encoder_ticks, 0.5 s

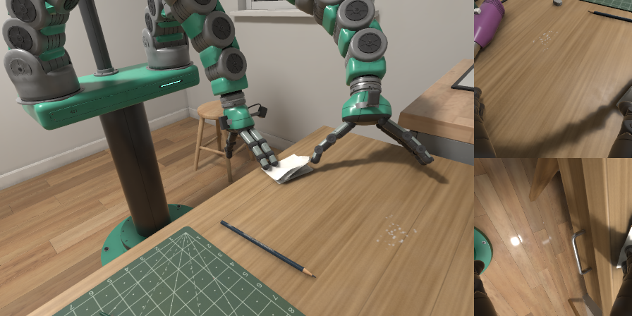R joints -41 16 16 25 106 -10 -86, 635 28 723, 33 -8 -94, 91 -24 34, 126, tips 0 -102 125, 12 102 128, -12 102 128. L joints -11 24 12 11 37 18 -4, 891 104 784, 38 -52 -77, -86 -50 -9, 126, tips 0 99 128, 12 -102 129, -12 -102 129. Camera 1058 -408 1099, -63 59 -51, 71 70 -6
1582,2225,2227,2331,3259,1929,1069,126,0,-102,125,12,102,128,-12,102,128,1919,2318,2183,2170,2466,2248,2006,126,0,99,128,12,-102,129,-12,-102,129

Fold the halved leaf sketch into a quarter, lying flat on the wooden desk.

1564,2226,2253,2324,3286,1923,1011,126,0,-102,125,12,98,130,-12,99,131,1909,2307,2180,2186,2469,2233,2000,126,0,102,126,12,-102,128,-12,-102,128
